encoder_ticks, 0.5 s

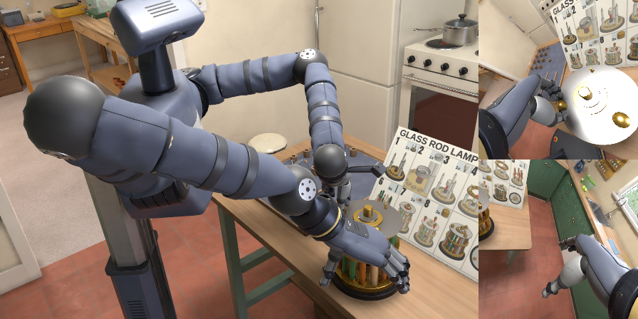R joints 7 136 -21 132 89 -23 47, 413 -372 340, 0 0 -100, 100 0 0, 96, tips 15 -12 123, 21 106 124, 4 106 125, -13 107 122, -28 104 102. L joints 98 -1 -111 95 -92 104 -13, 449 8 206, 0 0 -100, -28 -96 0, 29, tips 15 -24 125, 24 -69 125, 7 -69 126, -10 -40 66, -21 -39 59. Torso joints 774. Base. Camera 287 -917 892, -8 87 -49, 99 3 -11
2129,3590,1808,3555,3066,1789,2582,96,15,-12,123,21,106,124,4,106,125,-13,107,122,-28,104,102,3164,2039,783,3123,1005,3235,1899,29,15,-24,125,24,-69,125,7,-69,126,-10,-40,66,-21,-39,59,774,0,0,2048

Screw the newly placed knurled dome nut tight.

2134,3592,1810,3554,3081,1785,2568,96,15,-12,123,21,106,124,4,106,125,-13,107,122,-28,104,102,3131,2028,815,3025,1100,3289,2048,29,15,-24,124,24,-69,125,7,-69,125,-10,-40,66,-21,-39,59,771,0,0,2048
